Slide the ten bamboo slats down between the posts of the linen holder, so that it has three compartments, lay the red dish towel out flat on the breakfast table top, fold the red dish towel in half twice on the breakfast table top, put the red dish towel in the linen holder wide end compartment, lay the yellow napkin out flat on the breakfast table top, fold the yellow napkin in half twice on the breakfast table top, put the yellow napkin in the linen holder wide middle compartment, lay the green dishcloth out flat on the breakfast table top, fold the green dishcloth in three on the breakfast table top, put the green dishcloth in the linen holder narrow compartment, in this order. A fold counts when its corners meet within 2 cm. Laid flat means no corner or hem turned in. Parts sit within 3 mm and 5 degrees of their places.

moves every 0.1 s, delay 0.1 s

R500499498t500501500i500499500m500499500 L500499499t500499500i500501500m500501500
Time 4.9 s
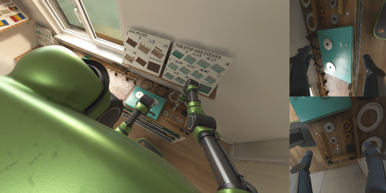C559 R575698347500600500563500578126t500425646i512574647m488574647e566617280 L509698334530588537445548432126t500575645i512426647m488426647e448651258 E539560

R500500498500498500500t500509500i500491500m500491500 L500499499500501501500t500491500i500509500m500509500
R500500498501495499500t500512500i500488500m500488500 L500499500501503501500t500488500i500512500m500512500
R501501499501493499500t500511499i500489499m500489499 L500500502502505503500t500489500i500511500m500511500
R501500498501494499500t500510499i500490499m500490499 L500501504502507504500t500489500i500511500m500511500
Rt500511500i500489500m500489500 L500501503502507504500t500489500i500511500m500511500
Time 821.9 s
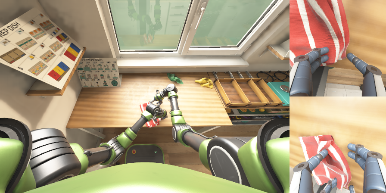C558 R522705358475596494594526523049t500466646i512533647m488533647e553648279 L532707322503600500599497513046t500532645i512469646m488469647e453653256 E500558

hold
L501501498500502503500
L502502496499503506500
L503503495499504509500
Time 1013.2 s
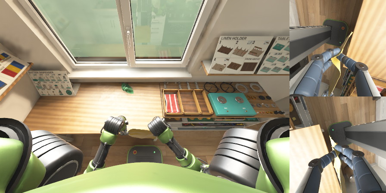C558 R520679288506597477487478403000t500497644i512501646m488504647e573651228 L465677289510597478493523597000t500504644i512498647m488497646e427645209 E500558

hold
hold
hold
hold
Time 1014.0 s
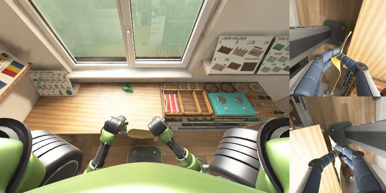C558 R520679288506597477487478403000t500497644i512501646m488504647e573651228 L465677289510597478493523597000t500504644i512498647m488497646e427645209 E500558

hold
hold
R500506499 L500506500
R500514499 L500514500
R500524500501500500500 L500524500
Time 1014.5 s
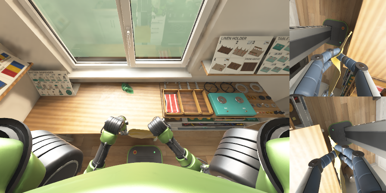C558 R520679288506597477487478403000t500497644i512501646m488504647e573651228 L465678289510597478493523597000t500504644i512498647m488497646e427645209 E500558

R500532502 L499530501
R501537503 L499535502501500500500
R501540504501500500500 L499537504
R501539505 L500539505
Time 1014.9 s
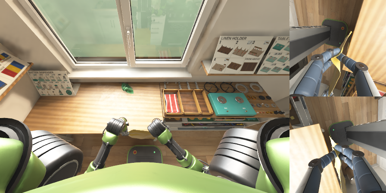C558 R520689288506597478487479403000t500497644i512501646m488504647e575650226 L464688289510597478493523597000t500504644i512498647m488497646e427644207 E500558

R501539507 L500540506501500500500
R500538509 L501540509
R500538511 L500540512
R499539515500500500500 L500541516500500500500
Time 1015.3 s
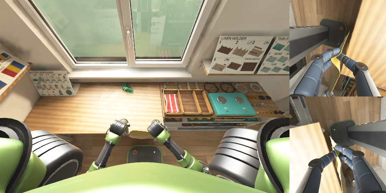C558 R520702291506597478487479403000t500497644i512501646m488504647e575650225 L465700292510597479493522597000t500504644i512498647m488497646e427644206 E500558

R500541519 L499542520499500500500
R500543524499500500500 L500543525
R499542528 L500542528499500500500
R500539530499500501500 L500539529499500500500
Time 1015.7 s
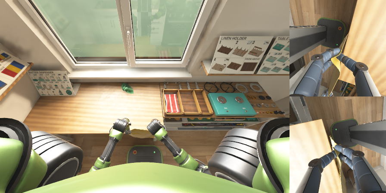C558 R520715297506597477487478403000t500497644i512501646m488504647e571651227 L464714298510597477493523597000t500504644i512498647m488497646e431647211 E500558

R501535532499500501500 L500535530
R503529532498500501500 L500530530499500500500
R503524532 L500525531498500500500
R503521533498500500500 L501521533
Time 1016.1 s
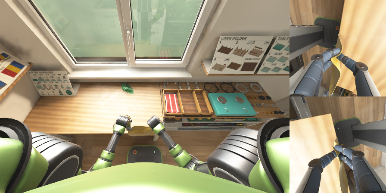C558 R520726307506597475487476404000t500497644i512501646m488504647e563653232 L465725307510596476493525597000t500504644i512498647m488497646e436651221 E500558

R502519534498500500500 L502518535498500499500
R501517536 L501517536498500499500
R500515537498501500500 L500515537498500500500
R501513538498501500500 L500514537498500500500
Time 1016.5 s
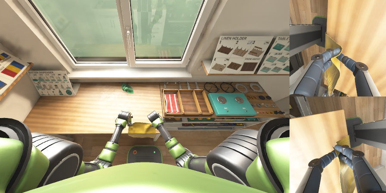C558 R521732317505596473487473404000t500497644i512501646m488504647e556654241 L465731318511596473493528596000t500504644i512498647m488497646e440654233 E500558

R502512539 L500512537498501500500
R502511538498500500500 L500511536498501500500
R501509537498500501500 L500509536498500500500
R501508534 L500507535498500500500
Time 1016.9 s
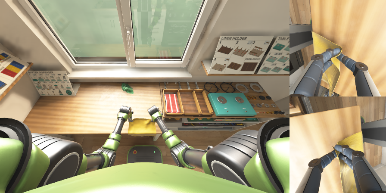C558 R521736330505595470486471405000t500497644i512501646m488504647e551654252 L465735330511595470494531595000t500504644i512498647m488497646e444654246 E500558

R502507533499500500500 L500506535498500500500
R501507532499500500500 L501505533
R500506532498500500500 L501505532499500500500
R500505532 L501505531499500500500
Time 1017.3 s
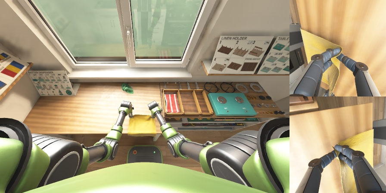C558 R521739340505595468486469406000t500497644i512501646m488504647e546652264 L465738341511594468494533594000t500504644i512498647m488497646e446653259 E500558

R500504531498500500500 L501505531498500500500
R501504530 L501504530
R500504529499500500500 L500503530498500500500
R500504528499500500500 L500502529
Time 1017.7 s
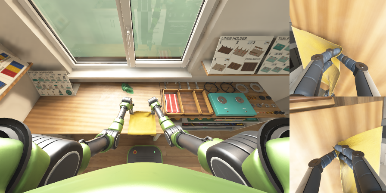C558 R521741350505594466486466407000t500497644i512501646m488504647e543648276 L465739350511593466494535593000t500504644i512498647m488497646e448650272 E500558

R500503528 L500502528499500500500
R500502527499501501500 L501501528499500500500
R501501526498501501500 L500501526
R501500522 L500501523499500500500
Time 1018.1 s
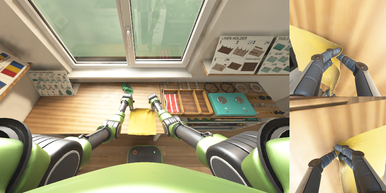C558 R521742359504593464486465407000t500497644i512501646m488504647e540642289 L465740360511593464494537593000t500504644i512498647m488497646e449646284 E500558

R501498517499500500500 L500501518
R501498510 L500500511499501500500
hold
hold
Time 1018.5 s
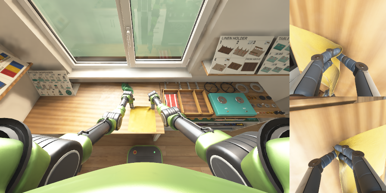C558 R521742364504593463486463408000t500497644i512501646m488504647e537635300 L465741365511592463494538592000t500504644i512498647m488497646e450640294 E500558

L500499498500500500500
hold
hold
hold
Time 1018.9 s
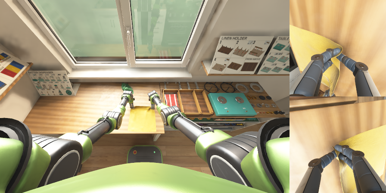C558 R521742365504593463486464408000t500497644i512501646m488504647e537634301 L465741365511592463495538592000t500504644i512498647m488497646e450639296 E500558

hold
R501497498 L500498499
hold
hold
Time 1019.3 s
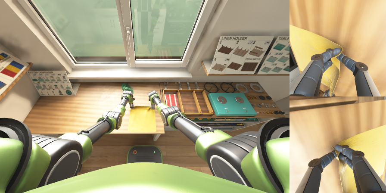C558 R521742365504593463486464408000t500497644i512501646m488504647e537634301 L465741365511592463495538592000t500504644i512498647m488497646e450639296 E500558

hold
hold
R501498499502500500500t500527482i500477486m500477486 L500498500502500500500t500473483
R501497499504500500500t500516489i500488492m500487492 L500497500504499500500t500484490i500514491m500512493
R501497500508499499500t500494498i500509498m500507498 L500497501508499501500t500505498i500492498m500492498
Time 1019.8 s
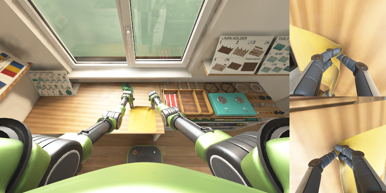C558 R521742365504593463486464408000t500497644i512501646m488504647e537635300 L465741366511592463495538592000t500504644i512498647m488497646e450639295 E500558

R501497501511499499500t500478501i500522500m500519500 L499498501511499501500t500520501i500478500m500480500
R501497502512499498500t500476503m500522501 L499498502513499501500t500524502i500480499m500477501
R501498503513499498500t500479502i500520501m500518501 L499499503513499501500t500520502i500481500
R502499504513499498500t500491501i500510501m500508501 L499499504513499501500t500508501i500491500m500492501
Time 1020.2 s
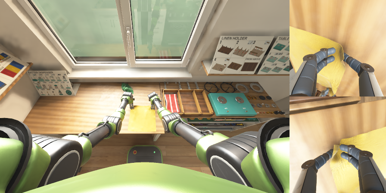C558 R522741366505596472487473405020t500481645i512517646m488518646e539641292 L465741367511595472493528596021t500520645i512482646m488481646e449643288 E500558

R502500504512499499500t500498500i500504500m500502500 L499499505512499501500m500498500
R502500503510499499500 L499499504511499501500t500499500
R501499502508499499500 L500499503508499501500
hold
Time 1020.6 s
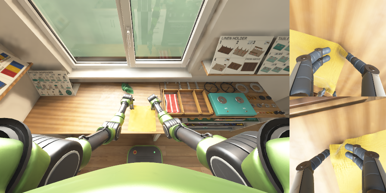C558 R522741367507598484487485402037t500472646i512526646m488526647e540644285 L464741369510598484492517598037t500528646i512474646m488474646e449647282 E500558

L501499500503500500500
hold
hold
hold
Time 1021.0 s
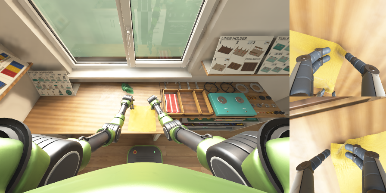C558 R522741368508599489488490401036t500472646i512526646m488526647e541645283 L464741369510599490491511599036t500527645i512474646m488474646e449648280 E500558

hold
R501497500501500501500 L498499504504500501500
R502494501 L496498509508499502500
R502489501502500502500 L494498512511499503500
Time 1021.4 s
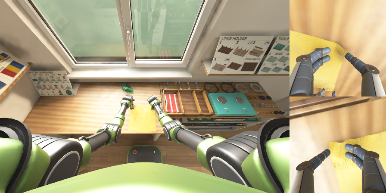C558 R522741368508599489488490401036t500472646i512526646m488526647e541645283 L464741370510599491492510599036t500527645i512474646m488474646e449648279 E500558

R502485501502500503500 L495498512512499503500
R502482500503500503500 L495499512512499503500
R501481499503500504500 L496501511511499502500
R500480496503500504500 L496504510510499502500
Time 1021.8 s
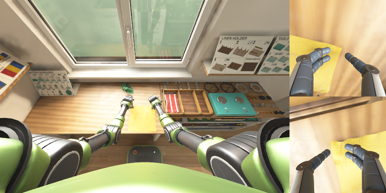C558 R523738369505600492488492401036t500472646i512526646m488526647e543647280 L463740374507600503490498600036t500527645i512474646m488474646e449648277 E500558

R499481492504500505500 L497505509509500502500
R498480488505500506500 L498504506507500502500
R497481484505500506500 L499502503
R497483484504500505500
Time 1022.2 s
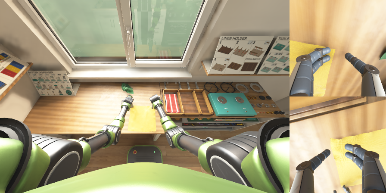C558 R523732368501600495488495401036t500472646i512526646m488526647e545650273 L461742377505599511490489599036t500527645i512474646m488474646e449648277 E500558

R496487486503500504500
R497492491
R498496495
hold
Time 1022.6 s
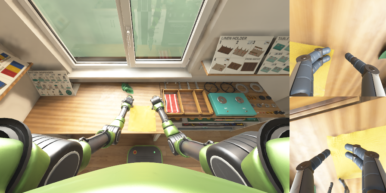C558 R521727363495600500488499401036t500472646i512526646m488526647e547652265 L461742378504599514490486599036t500527645i512474646m488474646e449648278 E500558

hold
hold
hold
hold
hold
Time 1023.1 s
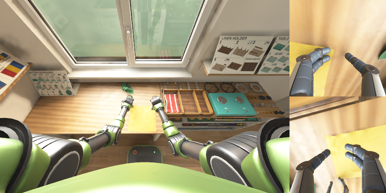C558 R521727363495600500488499401036t500472646i512526646m488526647e548652265 L461742378504599514490486599036t500527645i512474646m488474646e449648277 E500558

R500500500
hold
hold
R500500499
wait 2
L502492496499500500500
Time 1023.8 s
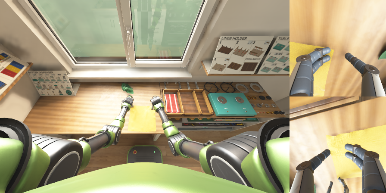C558 R521727363495600500488499401036t500472646i512526646m488526647e547652265 L461742378504599514490486599036t500527645i512474646m488474646e449648277 E500558

L505484493498500500500
L507475486495500499500
L508469478494500499500
L509467471492501499500
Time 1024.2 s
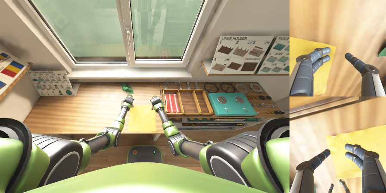C558 R521727363495600500488499401036t500472646i512526646m488526647e547652265 L463737376504599511490489599036t500527645i512474646m488474646e449649274 E500558

L509469467492501499500
L507474470492501500500
L505480476493501500500
L504487485
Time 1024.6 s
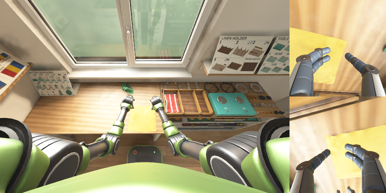C558 R521727363495600500488499401036t500472646i512526646m488526647e547652265 L465729367505600504490496599036t500527645i512474646m488474646e447652265 E500558

L502493492
hold
R500499499
hold
hold
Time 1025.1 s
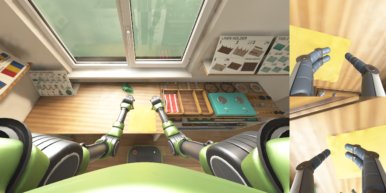C558 R521727363495600500488499401036t500472646i512526646m488526647e547652265 L466726363505600500491500600036t500527645i512474646m488474646e447653263 E500558

B496501500
B484505499
B468510498
B457514497
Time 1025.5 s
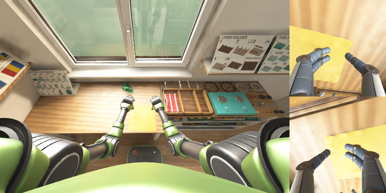C558 R521728361495600499488498401036t500472646i512526646m488526647e547652264 L465727362505600499491501600036t500527645i512474646m488474646e447652261 E500558

B455515497
B461513497
B475508498
hold
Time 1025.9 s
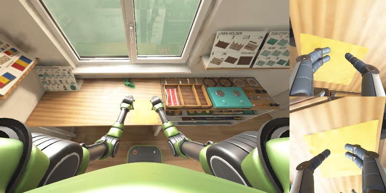C557 R522726365495600501488500401036t500472646i512526646m488526647e549652270 L466725365505600501491500600036t500527645i512474646m488474646e449653267 E500558

hold
hold
hold
hold
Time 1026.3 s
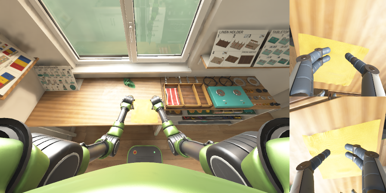C558 R521728362495600499488499401036t500472646i512526646m488526647e547652263 L465727363505600499491501600036t500527645i512474646m488474646e447652261 E500558

hold
hold
hold
hold
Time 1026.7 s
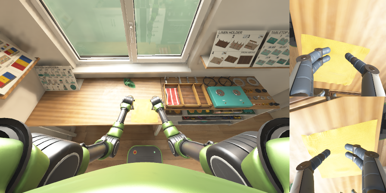C558 R521727364495600500488500401036t500472646i512526646m488526647e548652266 L466726364505600500491500600036t500527645i512474646m488474646e448653264 E500558

hold
hold
hold
L500498497
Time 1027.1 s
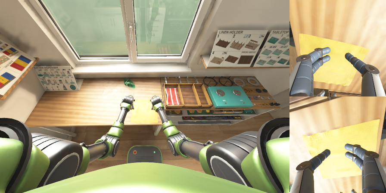C558 R521727363495600500488499401036t500472646i512526646m488526647e547652264 L466726363505600500491501600036t500527645i512474646m488474646e447653262 E500558

hold
R500499500 L500499500
Re500504501 Le500504501
Re500508500 L500499500e500508500
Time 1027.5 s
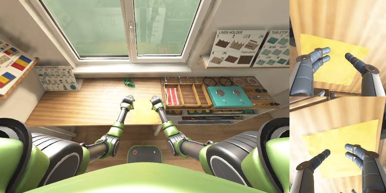C558 R521727363495600500488499401036t500472646i512526646m488526647e548652265 L466726364505600500491500600036t500527645i512474646m488474646e447653263 E500558

Re501513498 Le500513499
R500498498e501516498 Le500516498
Re501519498 Le500519498
R500498499e501522498 Le500522499
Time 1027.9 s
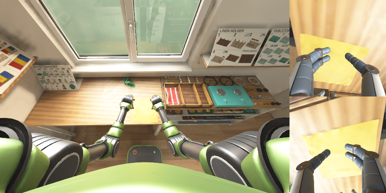C558 R521723363495600500488499401036t500472646i512526646m488526647e548652264 L466722363505600500491500600036t500527645i512474646m488474646e447652262 E500558

Re501525499 Le500525499
Re500527499 Le500527500
Re500528499 Le500528500
Re500528500 Le500528501
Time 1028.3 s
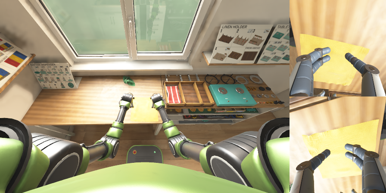C558 R521715363495600500488499401036t500472646i512526646m488526647e548651263 L466714364505600500491500600036t500527645i512474646m488474646e447652261 E500558

Re500528501 Le500528501
Re500528502 Le500528502
Re499528502 Le501528503
Re499528503 Le501528504
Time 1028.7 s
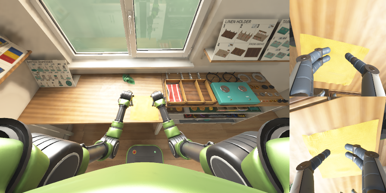C558 R521706363495600500488499401036t500472646i512526646m488526647e548651263 L466705364505600500491500600036t500527645i512474646m488474646e447652261 E500558

Re499526503 Le501526504
R500500499e499523504 Le501523504
Re499519504 Le501519504
Re499515503 L500500499e501515504
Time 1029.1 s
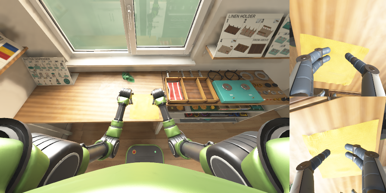C558 R521698363495600500488499401036t500472646i512526646m488526647e548652264 L466697364505600500491500600036t500527645i512474646m488474646e447652262 E500558

Le501511503
hold
hold
hold
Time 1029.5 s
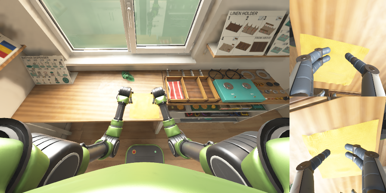C558 R521695363495600500488499401036t500472646i512526646m488526647e548652264 L466693364505600500491500600036t500527645i512474646m488474646e447653263 E500558

hold
R501502494501499500500 L502503493501500500500
R502505487503499499500 L505506486503501501500
R503510477506498498500 L509511476505502502500
R503514469508497497500 L511514469508502503500
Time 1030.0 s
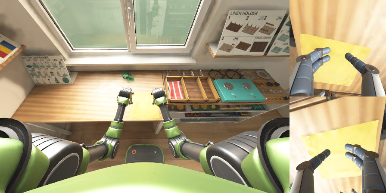C558 R521695361495600501489501401036t500472646i512526646m488526647e548653262 L467695361504600501491499600036t500527645i512474646m488474646e447653260 E500558

R504516467509496497500 L513517466509503503500
R505517469509496497500 L512519468509503503500
R504517474509496497500 L510519474509503503500
R503516479509496497500 L506519480509503503500
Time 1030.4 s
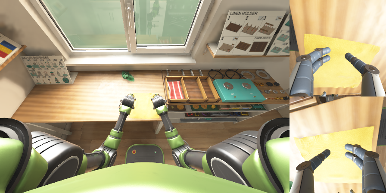C558 R523700352498599511493510401036t500472646i512526646m488526647e552654250 L470700352501599511494490599036t500527645i512474646m488474646e444654249 E500558

R501516484508497497500 L503518486508502502500
R500516488507498498500 L501517489507501501500
R500516491506500499500 L500516491506500500500
R500516494505500500500 L500515493505500500500
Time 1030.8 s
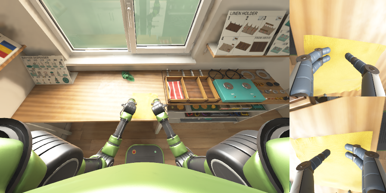C558 R523706348501598519497519402036t500472646i512526646m488526647e556654241 L471706348499598519497481598036t500527645i512474646m488474646e441654240 E500558

R500513496505500500500 L500513496504500500500
R499509497 L500510498503500500500
R500505498 L500506499
hold
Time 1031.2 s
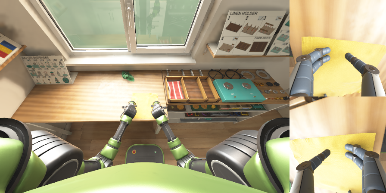C558 R523710347501597524497524403036t500472646i512526646m488526647e557654238 L471710347499597523497477597036t500527645i512474646m488474646e440654237 E500558

hold
L500500499
hold
Li500501500
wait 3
L500501500i500500501
hold
Li500499501m500500501
hold
hold
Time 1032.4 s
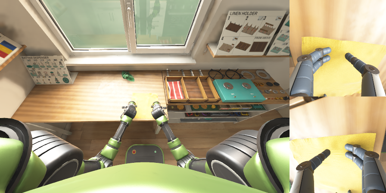C558 R523710347501597524497524403036t500472646i512526646m488526647e557654238 L471710347499597523497477597035t500527645i512475647m488474647e440654237 E500558

R500500497 L500501496
R500500495 L500501493
R500500491 L500501488i500498500
R501500488 L500501484
R501500485 L500501482i500496500m500497500
